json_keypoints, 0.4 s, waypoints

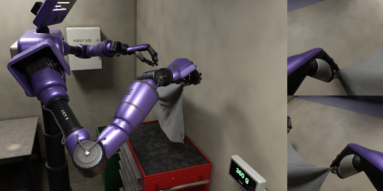R 807 -354 620, 65 35 -67, 61 29 74, 0, tips 25 77 216, 39 93 221, 7 88 218, -22 88 213, -48 92 191. L 809 227 584, 62 -26 -74, -72 19 -67, 0, tips 26 -74 218, 39 -96 221, 7 -87 219, -22 -88 213, -48 -92 191. Camera 160 -1558 1049, 28 89 -36, 95 -30 1
{"right": {"points": [728.5, -396.0, 700.5, 800.9, -356.9, 612.6, 813.0, -351.1, 627.4], "thumb": [25.2, 76.9, 216.2], "index": [38.6, 93.0, 221.3], "middle": [7.2, 87.6, 218.3], "ring": [-21.7, 88.1, 212.9], "little": [-48.5, 91.8, 191.4]}, "left": {"points": [734.5, 258.2, 673.3, 801.9, 229.4, 577.8, 816.3, 225.5, 591.1], "thumb": [26.2, -74.5, 218.1], "index": [38.5, -95.5, 221.1], "middle": [7.1, -87.1, 218.8], "ring": [-21.9, -87.9, 212.7], "little": [-48.2, -92.0, 191.1]}}

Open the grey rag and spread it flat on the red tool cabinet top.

{"right": {"points": [801.2, -394.3, 649.7, 877.2, -371.0, 559.3, 890.6, -367.1, 573.7], "thumb": [30.0, 105.3, 204.6], "index": [35.1, 70.1, 212.5], "middle": [8.1, 80.7, 214.9], "ring": [-21.7, 88.3, 212.9], "little": [-48.4, 92.7, 191.4]}, "left": {"points": [805.7, 251.3, 636.0, 879.1, 232.6, 542.4, 893.2, 229.6, 556.3], "thumb": [30.2, -109.1, 203.9], "index": [35.0, -72.7, 211.7], "middle": [7.9, -79.2, 215.0], "ring": [-21.9, -88.5, 212.7], "little": [-48.2, -92.1, 191.1]}}
